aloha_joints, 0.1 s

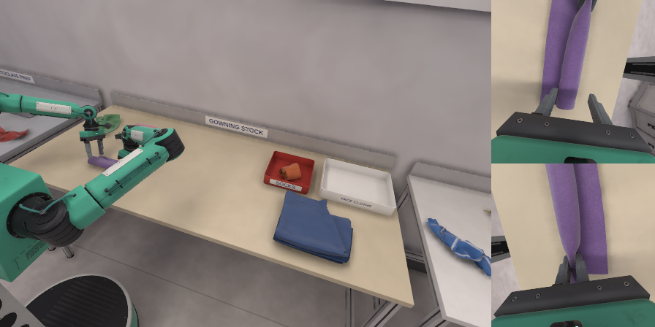R joints 105 25 -117 92 -57 66 -33, 567 -62 29, -24 21 -95, 97 -3 -26, 11. L joints 106 30 -116 86 -51 79 -44, 583 127 64, -36 -19 -91, -93 3 37, 61. Torso joints 530. Base. Camera -236 -860 901, 76 18 -62, 29 -96 7
[1.846, 0.515, -2.028, 1.506, -0.882, 1.381, -0.775, 0.56, 1.827, 0.436, -2.041, 1.609, -0.989, 1.158, -0.572, 0.10, 0.530, 0.000, 0.000, 0.000]

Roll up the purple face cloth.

[1.880, 0.550, -2.030, 1.595, -0.973, 1.284, -0.731, 0.56, 1.788, 0.415, -2.019, 1.527, -0.912, 1.247, -0.620, 0.06, 0.531, 0.000, 0.000, 0.000]
